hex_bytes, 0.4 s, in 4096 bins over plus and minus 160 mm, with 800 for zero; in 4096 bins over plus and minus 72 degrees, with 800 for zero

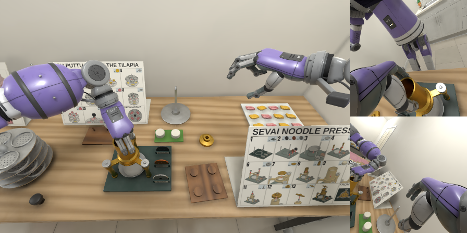R 183 259 351, -38 87 32, -66 -50 56, 60, tips 15 10 124, 24 85 125, 7 85 125, -10 40 66. L -168 437 274, 0 100 0, -61 0 80, 51, tips 16 -14 125, 23 -80 125, 6 -80 125, -11 -43 56. Base. Head 0 48. Camera 620, 0 74 67, 100 0 0

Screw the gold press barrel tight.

80080080080080080061780080080080080080080080080080080080080480C8027FA80185EA007F780D8018008008008017F280D800800800800800800800800
